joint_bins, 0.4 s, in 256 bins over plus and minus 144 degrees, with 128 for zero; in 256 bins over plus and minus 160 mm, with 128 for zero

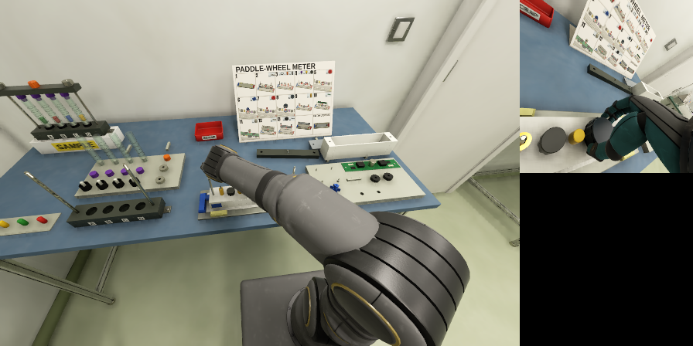R joints 15 -7 50 117 -35 65 94, 392 128 66, 0 0 -100, 72 -70 0, 42, tips 13 12 105, 20 66 105, 5 67 105. Torso joints 408. Base. Head -7 47. Camera 18 150 530, 68 -8 -73, -12 -99 0

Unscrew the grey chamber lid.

110 121 100 137 150 105 69 83 128 131 127 128 125 128 128 125 128 128 128 128 128 128 128
